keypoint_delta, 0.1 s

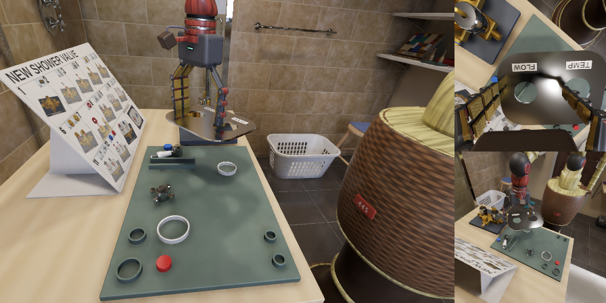R -52 213 524, 0 100 -1, 74 0 -67, 120. Camera 372, 4 51 86, 100 -8 0

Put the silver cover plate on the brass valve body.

R505497532515499506485500499
